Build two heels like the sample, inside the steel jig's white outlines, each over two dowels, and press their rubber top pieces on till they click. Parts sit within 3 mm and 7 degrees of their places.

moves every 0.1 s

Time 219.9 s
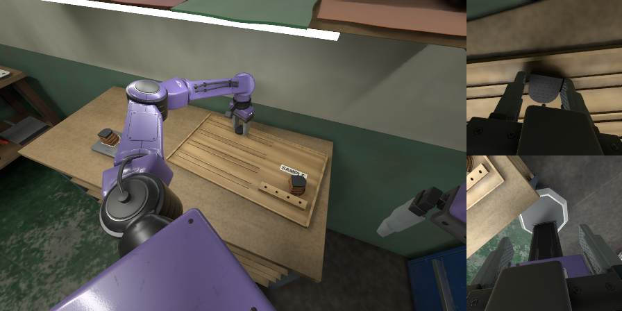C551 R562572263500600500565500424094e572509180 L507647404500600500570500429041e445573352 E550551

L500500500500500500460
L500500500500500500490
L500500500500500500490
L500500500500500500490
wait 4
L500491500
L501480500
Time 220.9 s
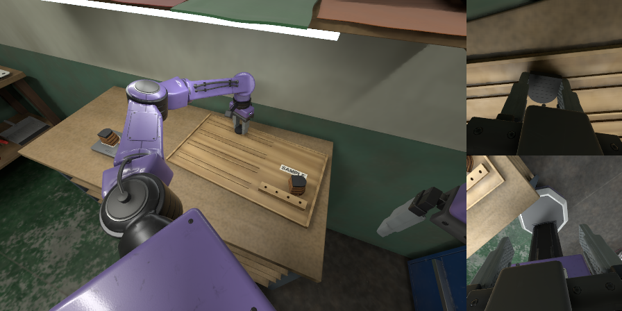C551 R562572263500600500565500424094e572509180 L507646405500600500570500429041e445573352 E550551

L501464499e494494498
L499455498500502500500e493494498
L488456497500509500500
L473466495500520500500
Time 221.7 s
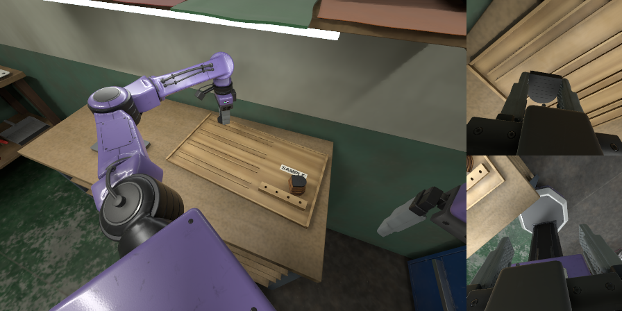C551 R562572263500600500565500424094e572509180 L487629400501600501520501402041e427574344 E550551

L426500483499566501500
L427500483499566501500
L426501483500566501500
L425502482500566501500
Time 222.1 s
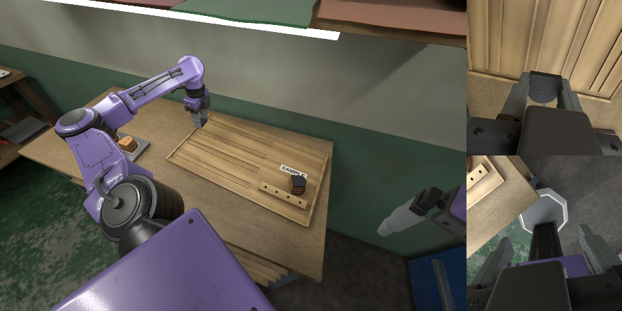C551 R562572263500600500565500424094e572509180 L463629395501600500450501414041e411580332 E550551

L421502481500566501500
L418501479499566501500
L413501478499564501500
L410502478499560501500
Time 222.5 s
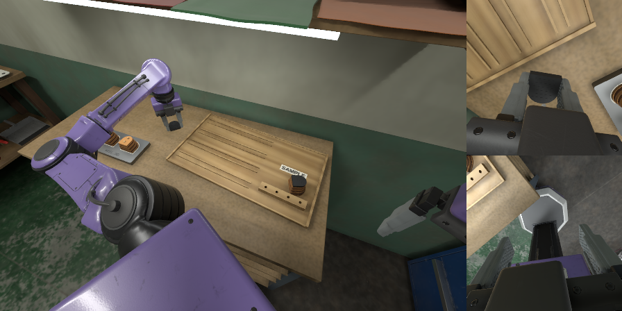C551 R562572263500600500565500424094e572509180 L437629389501600500405501468041e401589317 E550551

L412502478499553500500
L418501479499546500500
L426501481500537501500
L434501483500529501500e495510475
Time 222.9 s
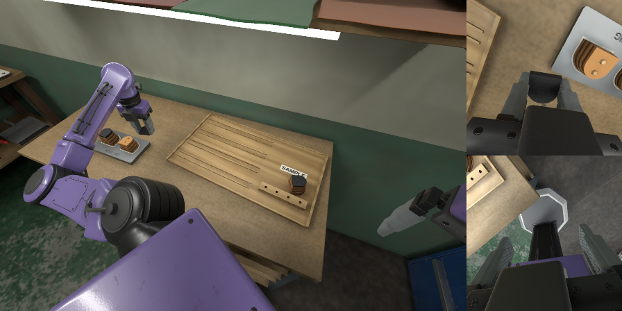C551 R562572263500600500565500424094e572509180 L411629383501600500402501518041e398598304 E550551

L443502485500522501500e496506480
L451503486499517501500
L461505489500513501500
L470508491500509501500
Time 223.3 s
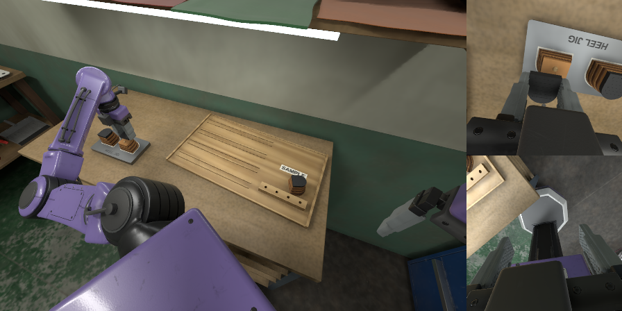C551 R562572263500600500565500424094e572509180 L396630379500600500407500536041e397600299 E550551

L481509495
L490509497
L496506499500501500500
hold
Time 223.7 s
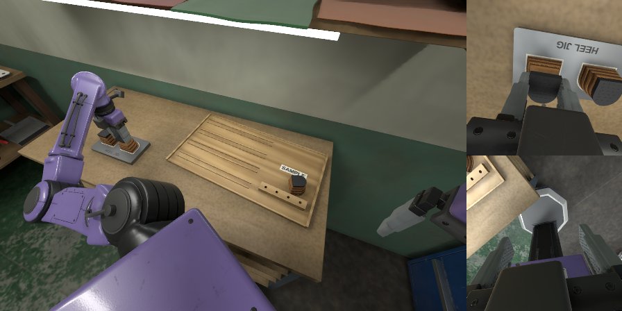C551 R562572263500600500565500424094e572509180 L392633377500600500408500539041e398603297 E550551

hold
hold
L501502499
L501503499
L501505499
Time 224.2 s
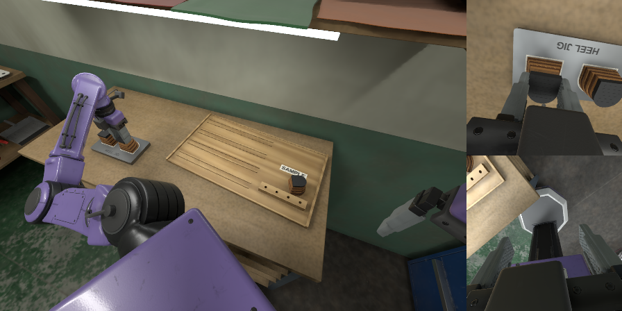C551 R562572263500600500565500424094e572509180 L392634377500600500408500539041e398603297 E550551

L501505500
L501505500
L501504501
L500504500
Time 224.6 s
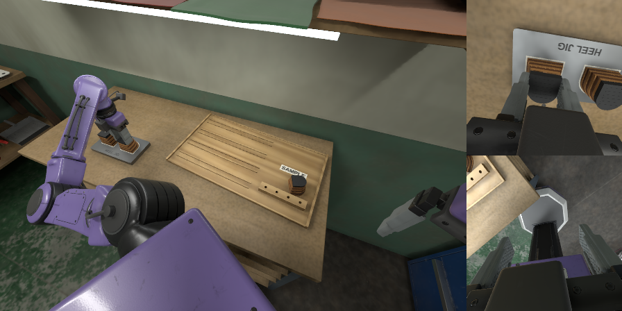C551 R562572263500600500565500424094e572509180 L392636377500600500408500539041e398604297 E550551

L500504500
L500503500
hold
L500502500
hold
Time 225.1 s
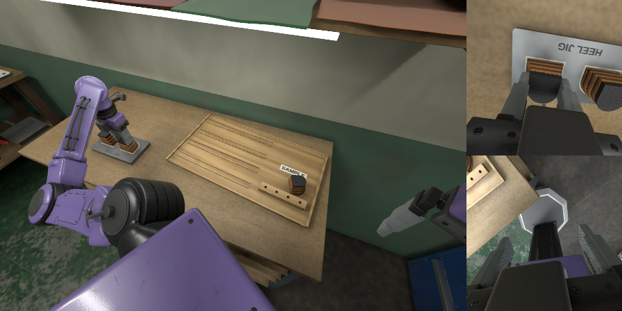C551 R562572263500600500565500424094e572509180 L392636378500600500408500539041e398605297 E550551

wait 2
L500503500
L499504501500499500500
L500506501
hold
L500507501
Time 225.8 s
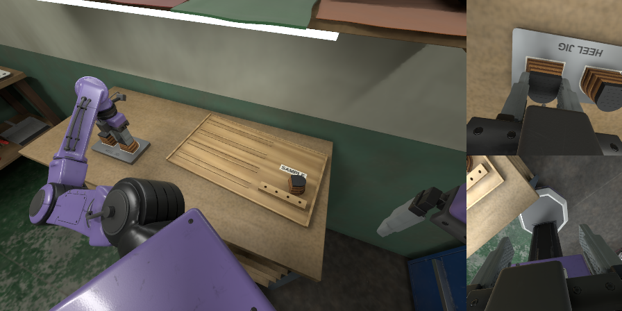C551 R562572263500600500565500424094e572509180 L392636378500600500408499539041e398605298 E550551

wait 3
L500504500
L500501500
L500499500
L500497500
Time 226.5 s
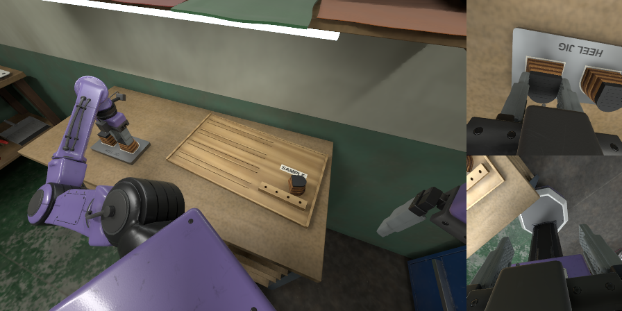C551 R562572263500600500565500424094e572509180 L392636378500600500408500538041e398605297 E550551

L500495500
L499494500
hold
hold
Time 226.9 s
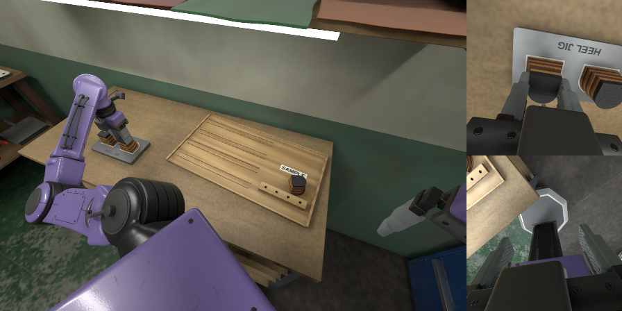C551 R562572263500600500565500424094e572509180 L392635378500600500408500538041e398604297 E550551

hold
hold
hold
L500501500500499500500
L501503500500498500500e502504502
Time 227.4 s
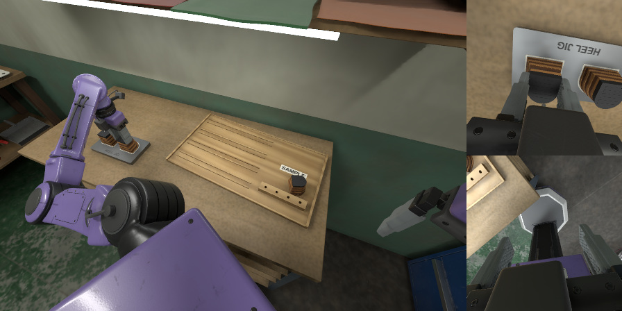C551 R562572263500600500565500424094e572509180 L392635378500600500408500538041e398604297 E550551

hold
L500504500500499500515
L500502500500500500512
hold
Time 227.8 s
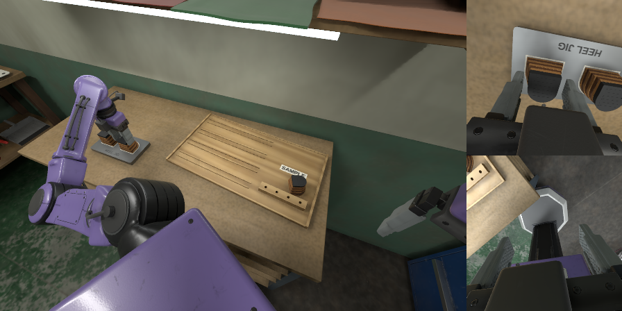C551 R562572263500600500565500424094e572509180 L392636378500600500407500537053e399605297 E550551

hold
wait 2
L500494500
L500487500
L500473500
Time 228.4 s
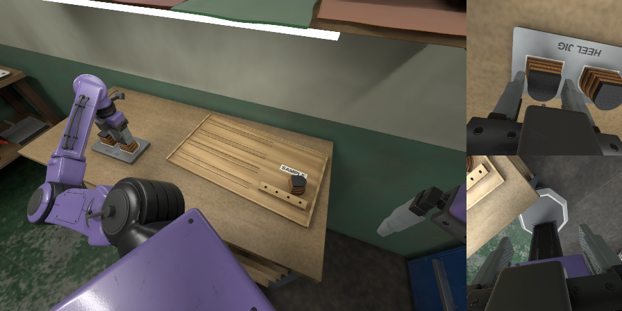C551 R562572263500600500565500424094e572509180 L392634378500600500407500537053e398604297 E550551

L500462500500500500517
L502454504
L504455508
L506466513
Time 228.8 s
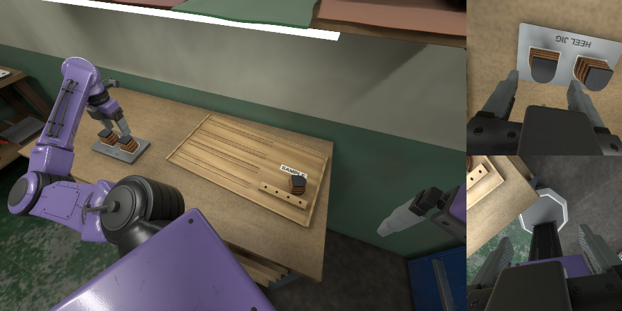C551 R562572263500600500565500424094e572509180 L392622379500600500407500537070e395594299 E550551

L506480514e498476513
L505491511e500487509
Le500493505
L501499502
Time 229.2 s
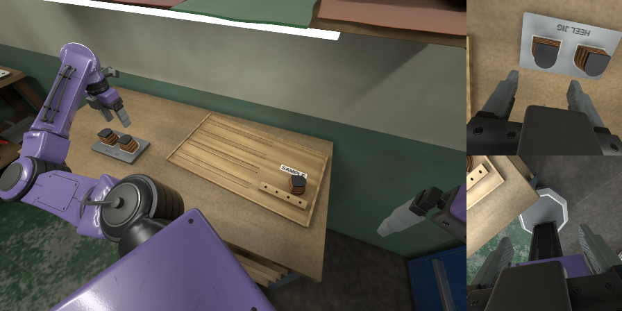C551 R562572263500600500565500424094e572509180 L394616382500600499407500537070e395588303 E550551

hold
hold
hold
hold
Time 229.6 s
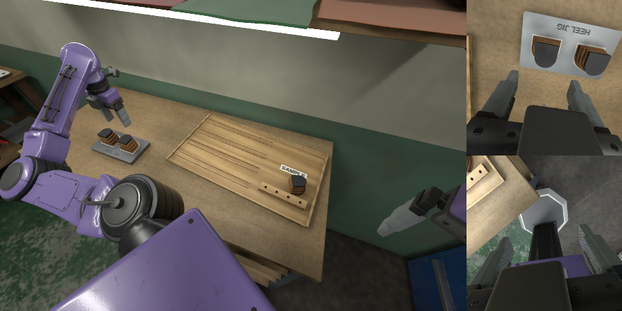C551 R562572263500600500565500424094e572509180 L394616382500600500407500537070e395588303 E550551

L500500500
hold
hold
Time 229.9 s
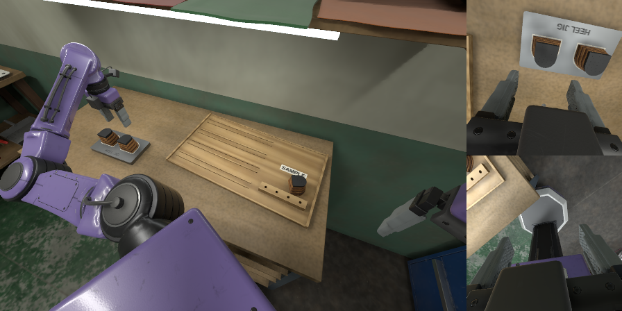C551 R562572263500600500565500424094e572509180 L394616382500600500407500537070e395588303 E550551

L500500500
done
